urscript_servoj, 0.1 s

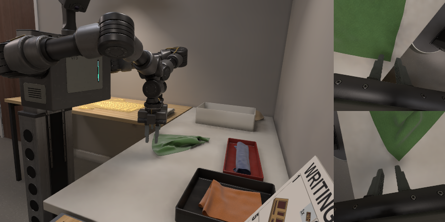R joints 105 -3 -112 100 -66 10 84, 454 7 850, 0 0 -100, 95 31 0, 26. L joints 102 37 -115 140 -71 -8 119, 359 248 827, 0 0 -100, -94 -35 0, 26. Torso joints 655. Base. Camera 821 -760 1161, -36 91 -22, 92 38 5
servoj([1.8239, -0.0527, -1.9464, 1.7421, -1.1518, 0.1813, 1.4708]) # right
rq_move(195) # right
servoj([1.7749, 0.6519, -2.0153, 2.4433, -1.2358, -0.1356, 2.0854]) # left
rq_move(195) # left
set_torso([0.655])
set_base([0.000, 0.000, 0.0000])

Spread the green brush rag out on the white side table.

servoj([1.8112, -0.0550, -1.9535, 1.7356, -1.1475, 0.1705, 1.4670]) # right
servoj([1.7741, 0.6524, -2.0157, 2.4420, -1.2357, -0.1371, 2.0838]) # left
